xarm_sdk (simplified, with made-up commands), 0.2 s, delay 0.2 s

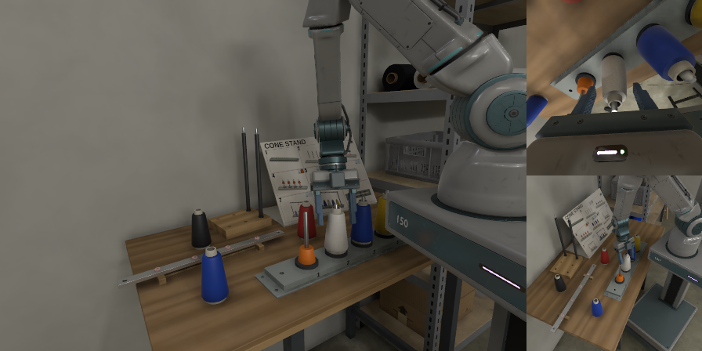R 240 -217 112, 5 29 -96, -98 19 1, 68. Base. Camera 534 410 392, -18 -96 -23, -98 20 -5
arm.set_servo_cartesian([239.8, -216.6, 112.1, 179.7, 17.2, -101.3])
arm.set_gripper_position(524)
base.move(0.0, 0.0, 0.0)

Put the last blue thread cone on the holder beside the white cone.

arm.set_servo_cartesian([240.6, -246.8, 133.4, 179.7, 17.2, -101.3])
base.move(0.1, 0.0, 0.0)
